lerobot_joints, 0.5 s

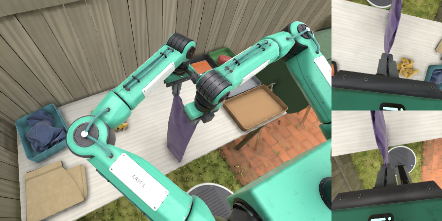R joints 108 5 -85 106 104 -90 102, 410 109 495, 7 4 -100, 0 -100 -4, 3. L joints 103 30 -86 98 105 -102 -110, 559 111 494, -7 4 -100, 0 100 4, 3. Torso joints 805. Base. Camera 181 355 1067, 47 -25 -85, -44 -90 2
{"right_j1.pos": 108.2, "right_j2.pos": 5.0, "right_j3.pos": -84.9, "right_j4.pos": 106.5, "right_j5.pos": 104.4, "right_j6.pos": -89.7, "right_j7.pos": 102.4, "right_grip.pos": 3, "left_j1.pos": 102.6, "left_j2.pos": 30.2, "left_j3.pos": -85.9, "left_j4.pos": 97.5, "left_j5.pos": 105.2, "left_j6.pos": -102.5, "left_j7.pos": -110.4, "left_grip.pos": 3, "t1.pos": 804.5, "forward.pos": 0.0, "left.pos": 0.0, "turn_left.pos": 0.0}

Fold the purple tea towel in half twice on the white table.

{"right_j1.pos": 106.4, "right_j2.pos": 12.7, "right_j3.pos": -84.2, "right_j4.pos": 113.5, "right_j5.pos": 103.2, "right_j6.pos": -88.1, "right_j7.pos": 101.9, "right_grip.pos": 2, "left_j1.pos": 103.1, "left_j2.pos": 23.2, "left_j3.pos": -87.4, "left_j4.pos": 94.3, "left_j5.pos": 104.6, "left_j6.pos": -102.7, "left_j7.pos": -107.0, "left_grip.pos": 2, "t1.pos": 803.8, "forward.pos": 0.1, "left.pos": 0.0, "turn_left.pos": 0.0}
